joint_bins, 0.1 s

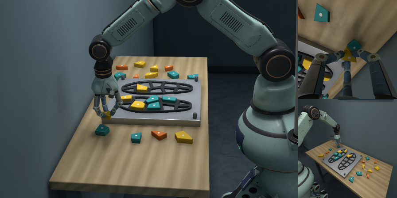R joints -5 37 86 -1 51 7, 556 45 84, 0 0 -100, 100 -4 0, 20, tips 0 -16 145, 17 10 146, -15 9 146. Torso joints 291. Base. Camera 235 1233 784, 12 -87 -47, -99 -12 -4

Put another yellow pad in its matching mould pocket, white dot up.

139 127 131 131 127 114 33 128 128 128 128 128 128 128 128 128 128 128 128 128
